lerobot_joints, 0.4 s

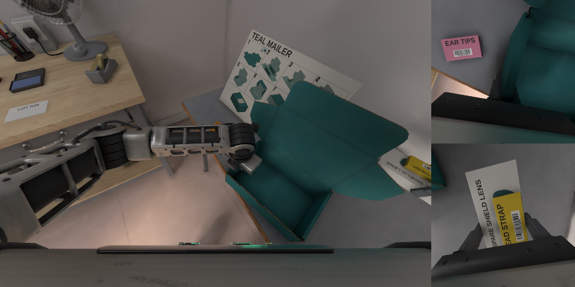R joints 12 117 -59 102 -47 38 109, 259 -542 126, 15 14 -98, 67 -74 0, 83. L joints 54 5 -88 93 46 -81 43, 354 -89 23, 16 -15 -98, -71 -71 -1, 9. Torso joints 458. Base. Head 0 56. Camera 111 0 519, 56 0 -83, 0 -100 0
{"right_j1.pos": 11.6, "right_j2.pos": 117.3, "right_j3.pos": -59.2, "right_j4.pos": 102.2, "right_j5.pos": -47.4, "right_j6.pos": 38.4, "right_j7.pos": 108.6, "right_grip.pos": 75, "left_j1.pos": 54.2, "left_j2.pos": 5.1, "left_j3.pos": -88.5, "left_j4.pos": 93.0, "left_j5.pos": 45.6, "left_j6.pos": -81.1, "left_j7.pos": 42.9, "left_grip.pos": 8, "t1.pos": 458.5, "forward.pos": 0.0, "left.pos": 0.0, "turn_left.pos": 0.0, "pan.pos": -0.1, "tilt.pos": 56.1}

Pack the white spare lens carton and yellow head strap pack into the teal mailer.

{"right_j1.pos": 12.6, "right_j2.pos": 118.0, "right_j3.pos": -61.0, "right_j4.pos": 102.3, "right_j5.pos": -46.3, "right_j6.pos": 38.1, "right_j7.pos": 107.6, "right_grip.pos": 71, "left_j1.pos": 54.2, "left_j2.pos": 6.8, "left_j3.pos": -87.7, "left_j4.pos": 93.4, "left_j5.pos": 45.8, "left_j6.pos": -80.7, "left_j7.pos": 42.9, "left_grip.pos": 6, "t1.pos": 458.6, "forward.pos": -4.6, "left.pos": 0.1, "turn_left.pos": -2.1, "pan.pos": -0.1, "tilt.pos": 56.0}
